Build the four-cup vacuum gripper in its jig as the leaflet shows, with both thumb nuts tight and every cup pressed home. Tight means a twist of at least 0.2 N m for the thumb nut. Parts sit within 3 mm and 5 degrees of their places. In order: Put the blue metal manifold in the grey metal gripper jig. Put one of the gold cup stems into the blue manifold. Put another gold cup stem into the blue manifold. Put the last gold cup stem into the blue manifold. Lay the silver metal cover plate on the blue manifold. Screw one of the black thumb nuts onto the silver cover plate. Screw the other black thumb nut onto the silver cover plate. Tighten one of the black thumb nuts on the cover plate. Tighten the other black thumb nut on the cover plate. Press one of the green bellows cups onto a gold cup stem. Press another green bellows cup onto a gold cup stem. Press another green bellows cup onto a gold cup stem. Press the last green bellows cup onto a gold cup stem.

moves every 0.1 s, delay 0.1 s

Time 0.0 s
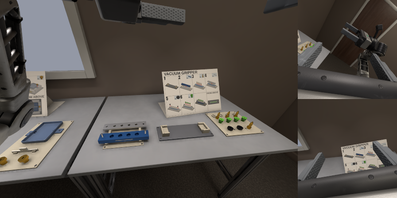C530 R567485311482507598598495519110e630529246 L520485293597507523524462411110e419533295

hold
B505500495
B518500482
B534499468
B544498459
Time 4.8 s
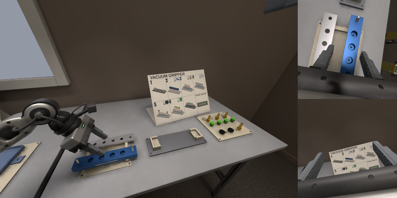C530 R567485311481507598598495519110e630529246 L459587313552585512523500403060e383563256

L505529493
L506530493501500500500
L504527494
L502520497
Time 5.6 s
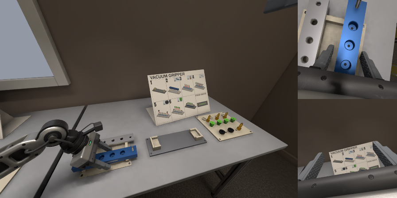C530 R567485311481507598598495519110e630529246 L461603309552585513523500403060e383569251

L500500500500500500460
L500500500500500500460
L500500500500500500490
L500500500500500500490
L500500500500500500490
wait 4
R502510506498500500460 L500492500
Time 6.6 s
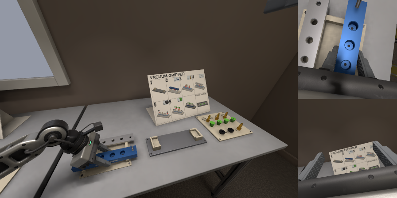C530 R567485311481507598598495519110e630529246 L461603309552585513523500403040e384569251

R505522512495500499460 L502485500
R509535520492500498460 L510478503
R511543524490500498460 L519476504
R511548527488499498477 L529479506500500500500
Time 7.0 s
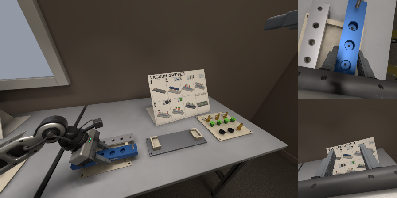C530 R569494316481513597598495519050e629538253 L463598309551585513523500403040e384568254

R511549527488499498500 L536484508
R512549526488500498500 L539489509
R512549526489500498500 L540491509
R511548525489500498500 L540493509
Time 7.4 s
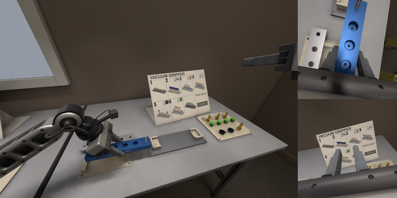C530 R573515327481531593598496521027e623556261 L477592313551585512523500403040e394570267

R511548525489500498500 L540494509
R511548525488500498500 L540495509
R512548526488500498500 L540496509
R512547526489500498500 L540496509
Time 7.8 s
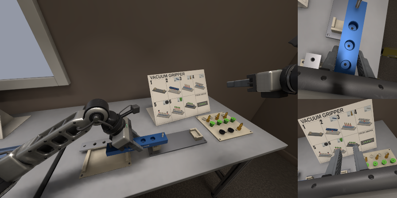C530 R578535338482546587597497522027e620567259 L495590317551585512523500403040e408572279

R511547525489500498500 L541496509
R511547525489499498500 L541496509
R512547525489499498500 L540496509
R512547525489500498500 L540495509
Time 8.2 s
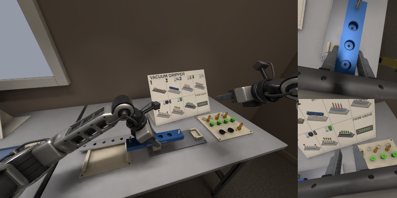C530 R583556350482561577597498524027e619569259 L512589320551585512523500403040e423570288

R511546525489500498500 L540496509e538496510
R511545525489500498500 L538496509
R511543524490500498500 L535496508
R508535519492500499500 L527496506
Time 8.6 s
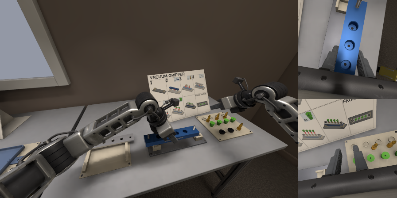C530 R588577361484574566597499524027e616570264 L529588324551585512523500403040e439568292

R506524513494500499500 L518497504
R503511507 L509498502
R501503502 L502498501
hold
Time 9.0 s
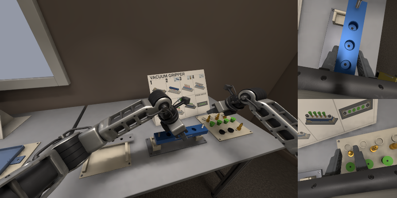C530 R591588367485580558597500525027e613571269 L538588326551585512523500403040e447566294

hold
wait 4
R500499500
hold
hold
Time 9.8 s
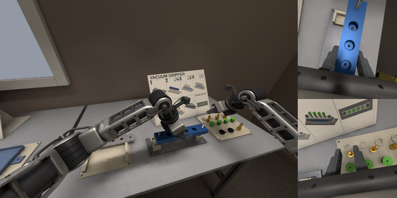C530 R591588367485580559597500525027e613571269 L538588326551585512523500403040e447566294

hold
L498505507
L497512514
L496517515
R500502500 L497518512
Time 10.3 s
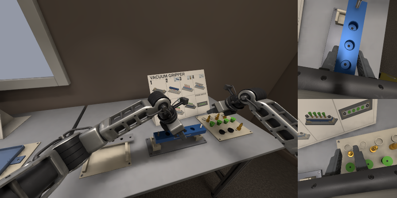C530 R591588367485580559597500525027e613571269 L538590329551585512523500403040e447566294

R500512500 L498517507
R501523501 L499515503
R501526502 L499513500
R500523501e495510497 L499511500
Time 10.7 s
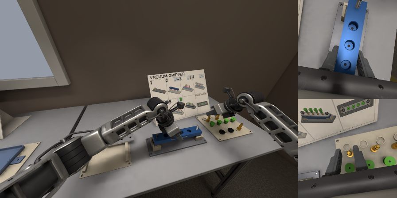C530 R591593367485580558597500524027e613573268 L537598333551585512523500403040e447569292

R500513500 L499506499
R500504500
hold
R499500500500500500474
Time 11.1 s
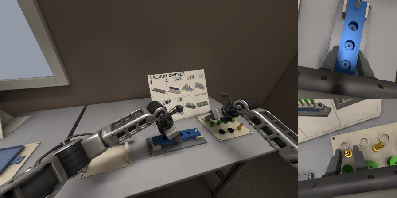C530 R591599367485580559597500525027e611576267 L537602333551585513523500403040e447570292

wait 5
L500500499500500500516
hold
hold
hold
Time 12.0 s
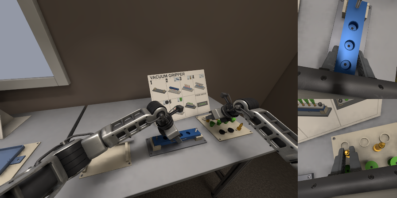C530 R591599367485580558597500525011e611576267 L537602333551585513524500403040e447570292

hold
hold
hold
L500501501
R499495499500499500500 L500494501
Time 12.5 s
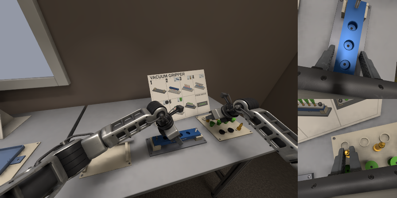C530 R591599367485580558597500525011e611576267 L537601333551585513523500403056e447570292

R495488497500498500500 L499481500
R485483492500496500500 L495467499
R471483485500493500500 L487457499
R461486480500490500500 L475460499500500500503e482488505
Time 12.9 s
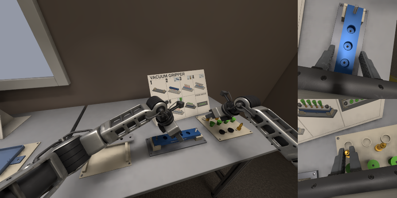C530 R588595366483580558596500528011e612574267 L536594333551585513523500403056e446567293

R456489477500488500500 L460475498e469498499
R454491476499488500500 L450492498
R454492476499488500500 L445502497500500499500
R454491477500488501500 L444507497
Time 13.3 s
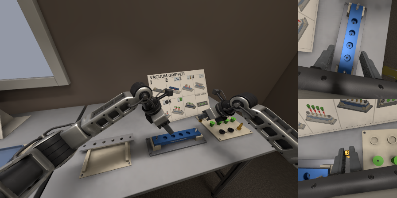C530 R570590357475580555591499543011e612575267 L520582332551585513524501403059e434565293

R454491477500488501500 L444508497
R454491476500488500500e488507510 L444508497
R455492476500488500500e486508512 L444507497
R455492476500488501500e485507513 L444507497
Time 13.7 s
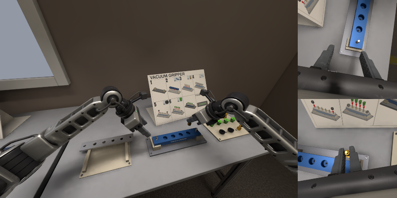C530 R551586346466580549582500558011e609577270 L496585331552584513524501403059e414568285

R455492476499488501500 L444508497
R455493476500488500500 L444507497499500499500
R456497477500488500500 L445507497
R463504480500490500500 L452506498500500500500
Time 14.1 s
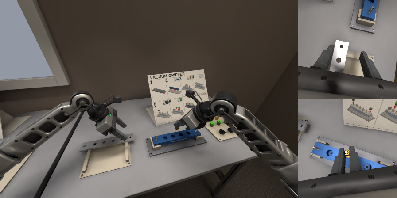C530 R531583336457580542570500571011e602580276 L472588330553584513524500403059e397568273

R476510487500494500500 L463505498e484499480
R488511493500497500500 L477503499
L490501499
hold
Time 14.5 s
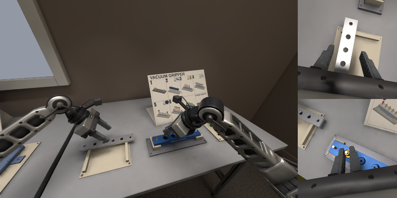C530 R520586330453580538563500578011e597583278 L456590329553584513524500403059e390567264

L500500500
hold
hold
R499508500
R499515500
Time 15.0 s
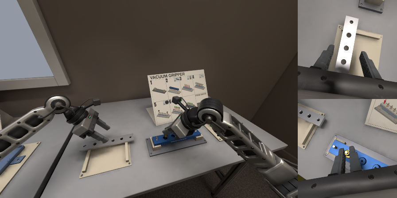C530 R519587330453580538562500578011e597583278 L455590329553584513524500403059e389567264

R499518500
R500515500
R500509500
R500503500
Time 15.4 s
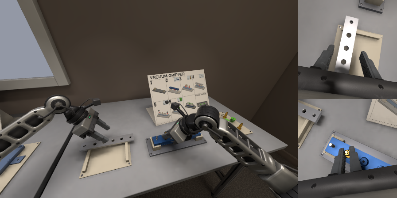C530 R519594330453580538562500578011e597585275 L455590329553584513524500403059e389567264

hold
hold
R500502500499500500516
hold
hold
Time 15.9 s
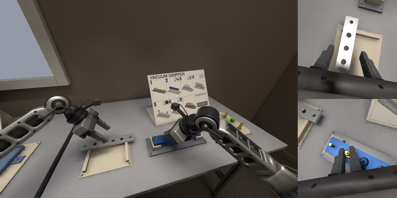C530 R519594330453580538562500578022e598585274 L455590329553584513524500403059e389567264

L500500500
R500493500
R501480501
R505467503500501500500
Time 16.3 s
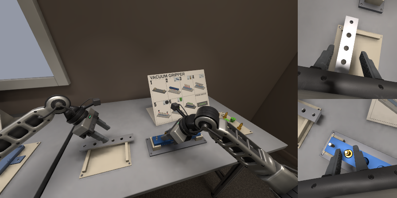C530 R519593330453580537562500578027e597585275 L455590329553584513524500403059e389567264

R512457506500503500500e498485519
R524462512500506500500e504484513
R538478518500509500500e515487498
R548495523500511500500
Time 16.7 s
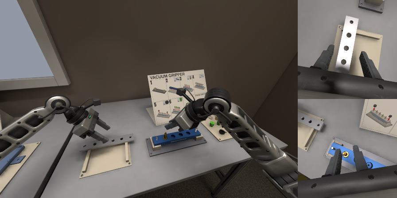C530 R525577333455580540566500575027e598579281 L455590329553584513524500403059e390567264

R551505525500513500500
R552510526500513500500
R553511526501513500500
R554510526501513500500e514497482
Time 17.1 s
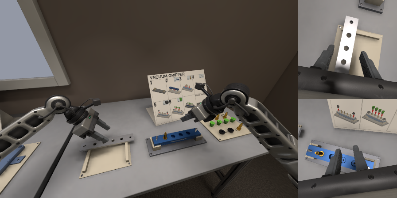C530 R546578343462580547578501562027e607575274 L455590329553584513524500403059e389567264

R553510526501513500500
R553511525500513500500
R553511525500513500500
R553510525501513500500
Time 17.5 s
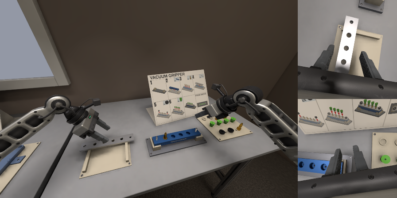C530 R569582354471579554589501546027e612574267 L455590329553584513524500403059e389567264

R553510525501513500500
R553510525500513499500
R552509525500514499500e497499508
R546509522501512500500
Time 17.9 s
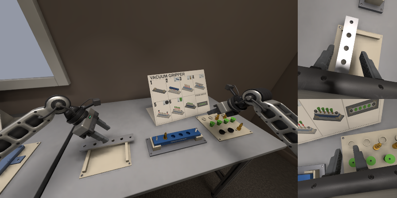C530 R592587365482579558596501529027e614571267 L455590329553584513524500403059e389567264

R535507517501509500500
R522504511500506499500
R509502505
hold
